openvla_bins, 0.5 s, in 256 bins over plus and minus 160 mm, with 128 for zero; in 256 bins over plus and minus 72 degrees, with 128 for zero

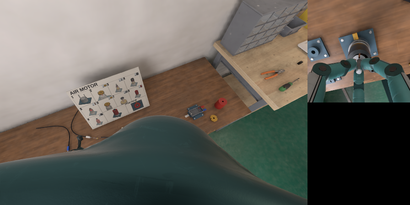R -339 303 690, 0 44 90, 93 32 -16, 9, tips 0 -13 152, 11 7 153, -11 6 153. Base. Camera 868, 0 -44 -90

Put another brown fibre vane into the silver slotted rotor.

128 128 128 128 128 128 33 128 129 128 129 128 128 123 131 127 128 128 128
